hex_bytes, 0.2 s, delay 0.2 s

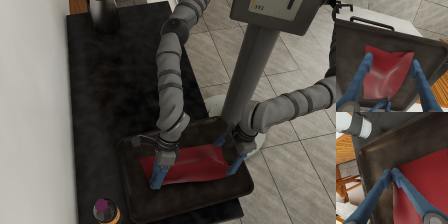R -40 935 303, -22 86 -47, -17 44 88, 2. L 197 918 391, -20 98 -6, 30 0 -95, 93. Camera 1865, 0 85 53, 100 0 0

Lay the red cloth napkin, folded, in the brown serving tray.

800800800800800800FFF7FE7FE813800800800405
